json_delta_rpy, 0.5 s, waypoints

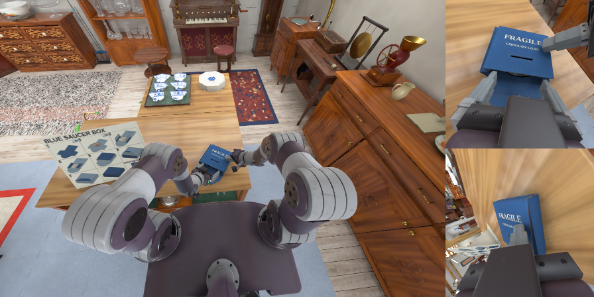R 441 -67 57, 44 60 -67, -40 -54 -74, 0. L 380 39 47, 65 -41 -64, -53 -85 0, 94. Base. Camera 12 -6 809, 55 -4 -83, -8 -100 0

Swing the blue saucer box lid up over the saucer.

{"right": {"position": {"x": -1.0, "y": 2.0, "z": -12.2}, "rotation": {"roll": -1.3, "pitch": 1.0, "yaw": 0.0}}, "left": {"position": {"x": -13.6, "y": 7.6, "z": -0.5}, "rotation": {"roll": 0.0, "pitch": -0.4, "yaw": 1.1}}}
